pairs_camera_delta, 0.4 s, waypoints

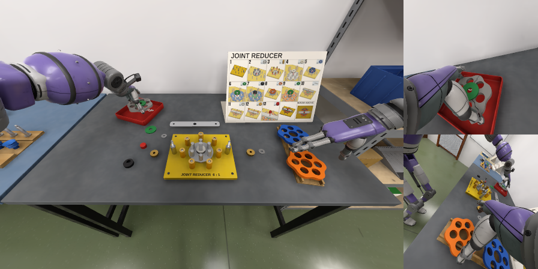R 367 61 406, 2 71 71, -99 -8 11, 96, tips 15 -7 124, 27 143 98, 4 133 118, -10 35 63. L -293 -138 646, 19 63 75, 40 65 -64, 96, tips 17 1 124, 26 -142 99, 3 -127 120, -10 -35 63. Base. Head 0 45. Camera 418, 0 -71 -71

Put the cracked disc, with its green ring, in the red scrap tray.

R: position x=+0 y=+0 z=+0 thumb thumb_x=+0 thumb_y=-1 thumb_z=+0 index index_x=+0 index_y=+1 index_z=-1 middle middle_x=+0 middle_y=+0 middle_z=+0 ring ring_x=+0 ring_y=+0 ring_z=+1 | L: position x=-3 y=-1 z=+1 rotation rx=-0.1 ry=-0.6 rz=-0.5 thumb thumb_x=-1 thumb_y=-15 thumb_z=+1 index index_x=+0 index_y=-2 index_z=-3 middle middle_x=+1 middle_y=+16 middle_z=+6 ring ring_x=+0 ring_y=+0 ring_z=+0 | head pan=+0.1 tilt=-0.1
